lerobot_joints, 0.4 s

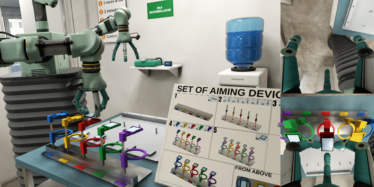R joints 60 92 -59 104 -124 113 45, 330 -548 165, -5 4 -100, -34 94 5, 33, tips 0 -26 133, 22 14 133, -18 10 131. L joints 110 23 -89 102 -109 116 -49, 449 64 307, 0 0 -100, 0 -100 0, 142, tips 0 82 147, 71 -41 147, -71 -41 147. Torso joints 426. Base. Camera 455 -1375 407, 4 98 -21, 100 -6 -6
{"right_j1.pos": 60.1, "right_j2.pos": 92.2, "right_j3.pos": -59.0, "right_j4.pos": 103.8, "right_j5.pos": -123.6, "right_j6.pos": 113.5, "right_j7.pos": 44.7, "right_grip.pos": 23, "right_thumb_x.pos": 0.0, "right_thumb_y.pos": -26.0, "right_thumb_z.pos": 132.8, "right_index_x.pos": 22.4, "right_index_y.pos": 13.9, "right_index_z.pos": 133.2, "right_middle_x.pos": -18.0, "right_middle_y.pos": 10.2, "right_middle_z.pos": 130.6, "left_j1.pos": 110.3, "left_j2.pos": 23.1, "left_j3.pos": -89.3, "left_j4.pos": 101.7, "left_j5.pos": -108.7, "left_j6.pos": 116.1, "left_j7.pos": -49.2, "left_grip.pos": 100, "left_thumb_x.pos": 0.0, "left_thumb_y.pos": 82.0, "left_thumb_z.pos": 146.6, "left_index_x.pos": 71.1, "left_index_y.pos": -41.0, "left_index_z.pos": 146.5, "left_middle_x.pos": -71.1, "left_middle_y.pos": -41.0, "left_middle_z.pos": 146.5, "t1.pos": 426.4, "forward.pos": 0.0, "left.pos": 0.0, "turn_left.pos": 0.0}

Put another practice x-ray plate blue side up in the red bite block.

{"right_j1.pos": 58.9, "right_j2.pos": 91.7, "right_j3.pos": -60.0, "right_j4.pos": 99.3, "right_j5.pos": -118.1, "right_j6.pos": 111.1, "right_j7.pos": 41.1, "right_grip.pos": 13, "right_thumb_x.pos": 0.0, "right_thumb_y.pos": -22.5, "right_thumb_z.pos": 131.0, "right_index_x.pos": 18.7, "right_index_y.pos": 8.5, "right_index_z.pos": 130.7, "right_middle_x.pos": -17.8, "right_middle_y.pos": 10.0, "right_middle_z.pos": 130.5, "left_j1.pos": 110.3, "left_j2.pos": 23.2, "left_j3.pos": -89.3, "left_j4.pos": 101.7, "left_j5.pos": -108.7, "left_j6.pos": 116.1, "left_j7.pos": -49.2, "left_grip.pos": 100, "left_thumb_x.pos": 0.0, "left_thumb_y.pos": 82.0, "left_thumb_z.pos": 146.6, "left_index_x.pos": 71.1, "left_index_y.pos": -41.1, "left_index_z.pos": 146.5, "left_middle_x.pos": -71.1, "left_middle_y.pos": -41.0, "left_middle_z.pos": 146.5, "t1.pos": 426.4, "forward.pos": 0.0, "left.pos": 0.0, "turn_left.pos": 0.0}
